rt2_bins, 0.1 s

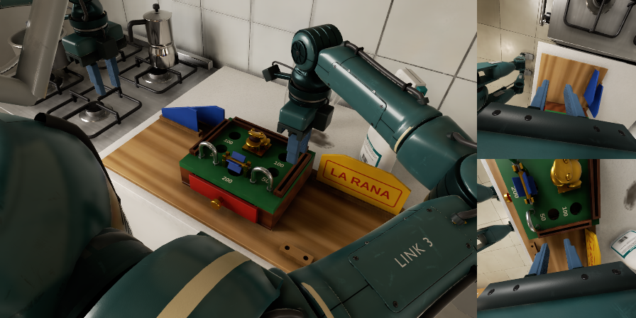R 485 -112 1080, -1 0 -100, 100 -1 -1, 30. L 404 314 1118, 0 0 -100, 100 0 0, 31. Base. Camera 18 -277 1515, 61 39 -69, 55 -83 2

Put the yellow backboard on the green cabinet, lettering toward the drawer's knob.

0 140 111 130 128 127 129 186 128 128 128 128 128 128 184 128 128 128
